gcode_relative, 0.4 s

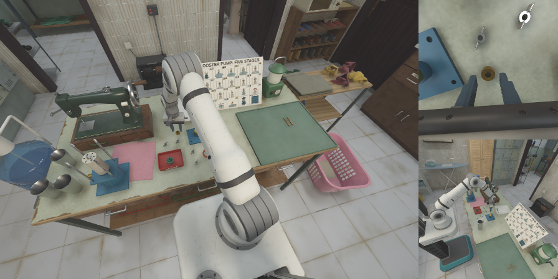R 647 129 41, -1 0 -100, 30 95 0, 36. Base. Camera -7 129 802, 56 -17 -81, -30 -96 0

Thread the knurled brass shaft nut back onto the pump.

G91 G1 X-1.1 Y-0.7 Z-12.3
